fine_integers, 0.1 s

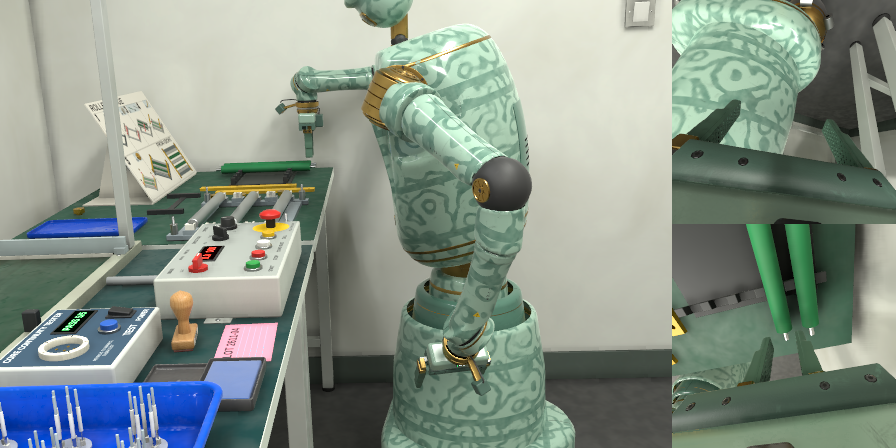R 495 -473 828, 0 0 -100, 18 -98 0, 30. L 28 258 485, 23 -59 -78, 93 37 -1, 110. Base. Camera -80 1602 1165, 23 -94 -25, -97 -22 -4
49505,-47274,82758,-31264,-2911,-61,3036,2789,25820,48489,14176,20977,-5145,11000,0,0,0

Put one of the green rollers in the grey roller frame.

50094,-47131,82712,-31250,-2949,-85,3036,2784,25816,48491,14178,20979,-5141,11000,0,2,3
